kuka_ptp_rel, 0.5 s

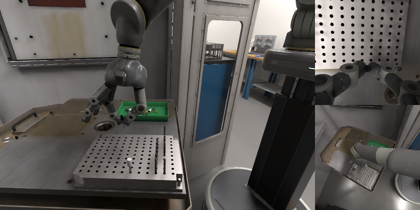R joints -16 54 -37 85 34 55 -28, 729 -80 119, 18 4 -98, 88 -45 14, 0, tips 0 -13 175, 30 97 175, 0 10 178, -30 97 175. Torso joints 853. Base. Camera 806 362 359, -36 -84 -41, -92 40 0

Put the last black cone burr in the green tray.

PTP_REL {A1 -7.95, A2 1.98, A3 -9.32, A4 11.77, A5 -5.35, A6 -11.03, A7 7.34}
GRIP(0.1)
SET_thumb({thumb_x 0.0, thumb_y 1.1, thumb_z 0.0})
SET_index({index_x 0.0, index_y -1.4, index_z 0.3})
SET_middle({middle_x 0.0, middle_y -1.1, middle_z -0.1})
SET_ring({ring_x 0.0, ring_y -1.3, ring_z 0.9})
